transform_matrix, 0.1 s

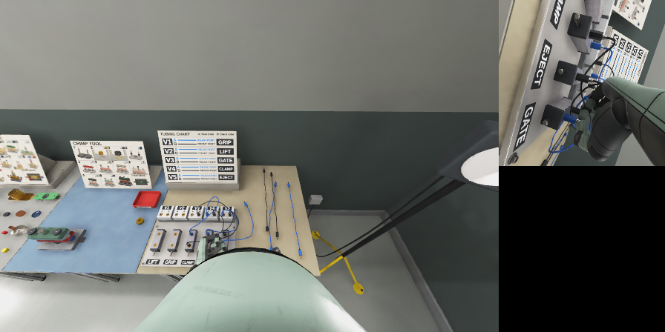R 361 117 80, 51 -75 -41, 83 56 1, 0, tips 21 47 129, 26 63 131, 8 53 80, -13 51 71. Base. Head 0 49. Camera 107 -1 903, 66 0 -75, 0 -100 0
matrix: -0.227 0.828 0.513 0.361 0.346 0.561 -0.752 0.117 -0.910 0.006 -0.414 0.080; gripper: 0.000; thumb: 0.021 0.047 0.129; index: 0.026 0.063 0.131; middle: 0.008 0.053 0.080; ring: -0.013 0.051 0.071
base: 0.000 0.000 0.000
head: 0.001 0.851

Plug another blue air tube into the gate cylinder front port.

matrix: -0.227 0.828 0.513 0.360 0.337 0.561 -0.756 0.117 -0.914 0.002 -0.406 0.074; thumb: 0.023 0.054 0.125; index: 0.026 0.056 0.127; middle: 0.008 0.053 0.082; ring: -0.013 0.049 0.072
